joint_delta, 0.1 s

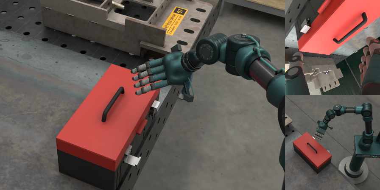R joints 95 10 100 -31 37 -69, 114 -578 303, 37 -48 -79, 92 10 37, 126, tips 0 -76 145, 35 74 147, 12 74 147, -12 74 147, -35 74 147. Camera 584 232 1120, -34 -64 -69, -92 39 9

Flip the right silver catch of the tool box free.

R559570491404395748500t500500500i500500500m500500500r500500500l500500500
